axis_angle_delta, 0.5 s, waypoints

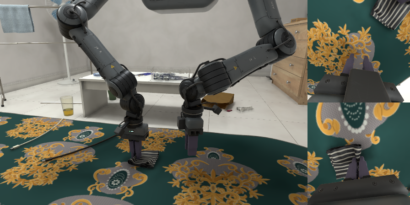R 311 -106 162, 0 4 -100, -3 -100 -4, 9. L 330 99 226, 0 0 -100, -94 -34 0, 30. Base. Camera 977 156 584, -92 -26 -29, -27 96 -1

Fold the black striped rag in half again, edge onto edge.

right position: 0.0 0.7 -0.2; gripper: 2.0
left position: 0.0 0.3 0.0; rotation: 0.99 0.13 0.05 0.1
base: 0.0 0.0 0.0
